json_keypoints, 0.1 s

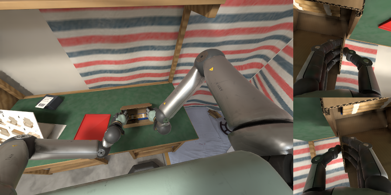R 514 -114 872, 84 9 -54, -3 99 13, 0, tips 0 -9 144, 23 6 146, 0 6 146, -23 6 147. L 517 93 874, 83 -12 -54, 6 99 -13, 0, tips 0 9 145, 23 -7 146, 0 -6 147, -23 -6 147. Base. Head -10 50. Camera 130 -14 1485, 63 -11 -77, -17 -99 0
{"right": {"points": [413.2, -125.5, 936.6, 514.0, -124.1, 870.7, 513.4, -104.2, 873.3], "thumb": [0.0, -9.3, 144.0], "index": [23.0, 6.0, 146.3], "middle": [0.0, 6.3, 146.5], "ring": [-23.0, 6.4, 146.6]}, "left": {"points": [417.3, 107.3, 938.8, 518.0, 103.2, 872.9, 516.8, 83.4, 875.4], "thumb": [0.0, 9.0, 144.5], "index": [23.0, -7.0, 145.9], "middle": [0.0, -6.1, 146.6], "ring": [-23.0, -5.6, 147.0]}, "base": [0.0, 0.0, 0.000], "head": [-0.173, 0.873]}

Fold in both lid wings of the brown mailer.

{"right": {"points": [410.1, -127.7, 928.2, 513.9, -124.5, 867.2, 512.9, -104.7, 869.8], "thumb": [0.0, 3.7, 138.1], "index": [23.0, 0.4, 143.9], "middle": [0.0, 1.0, 144.3], "ring": [-23.0, -3.6, 142.1]}, "left": {"points": [413.8, 112.0, 929.5, 517.5, 105.0, 868.6, 515.8, 85.3, 871.3], "thumb": [0.0, -5.2, 137.2], "index": [23.0, -1.8, 143.2], "middle": [0.0, 2.2, 142.9], "ring": [-23.0, 3.8, 142.4]}, "base": [-0.1, 0.0, 0.000]}
